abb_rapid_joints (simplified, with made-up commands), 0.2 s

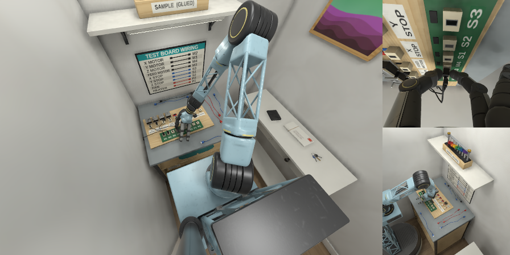R joints 33 46 27 128 -142 -21 -50, 537 79 63, -2 55 -84, -100 -3 0, 14, tips 0 -20 176, 30 125 157, 0 17 179, -30 125 157. Torso joints 612. Base. Camera 5 178 900, 50 -20 -84, -37 -93 0
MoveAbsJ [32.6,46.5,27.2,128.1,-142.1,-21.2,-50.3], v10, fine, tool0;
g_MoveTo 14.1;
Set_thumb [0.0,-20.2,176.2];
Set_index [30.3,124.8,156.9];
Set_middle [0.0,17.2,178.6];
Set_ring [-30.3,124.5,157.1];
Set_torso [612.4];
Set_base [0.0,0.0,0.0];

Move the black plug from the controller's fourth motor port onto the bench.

g_MoveTo 0.0;
Set_thumb [0.0,-15.5,176.1];
Set_index [30.3,124.8,157.0];
Set_middle [0.0,11.9,177.7];
